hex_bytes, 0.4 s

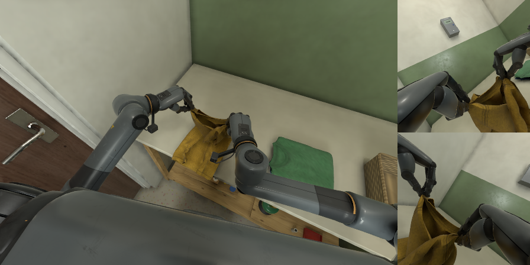R 114 469 333, -6 82 56, 12 -55 82, 0, tips 15 37 125, 24 51 125, 6 53 126, -13 48 121. L -36 441 396, 50 83 26, -63 55 -55, 0, tips 15 -40 123, 24 -53 126, 6 -47 123, -13 -48 121. Base. Head 11 57. Camera 1417, 0 84 54, 100 0 0

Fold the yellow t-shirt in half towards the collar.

8BC5CA80A6C18027DAFFF8008008008008008008008008008008008008B4AA580A94D803841FFF800800800800800800800800800800800800800800800800800
